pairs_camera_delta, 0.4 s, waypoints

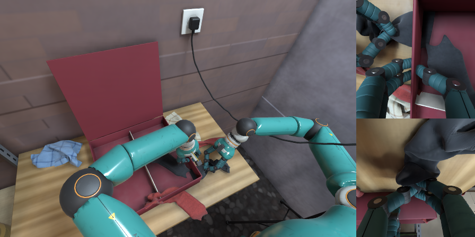R 123 202 743, -56 72 40, 50 68 -53, 0, tips 0 -4 142, 12 5 145, -12 4 145. L 46 172 731, 11 57 82, -87 45 -19, 0, tips 0 7 142, 12 -8 144, -12 -8 144. Base. Camera 1447, 8 -65 -75

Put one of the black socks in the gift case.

R: position x=+22 y=-1 z=+7 thumb thumb_x=+0 thumb_y=+25 thumb_z=-17 index index_x=+0 index_y=-21 index_z=-12 middle middle_x=+0 middle_y=-21 middle_z=-12 | L: position x=+1 y=-2 z=-1 thumb thumb_x=+0 thumb_y=-25 thumb_z=-16 index index_x=+0 index_y=+19 index_z=-10 middle middle_x=+0 middle_y=+21 middle_z=-11
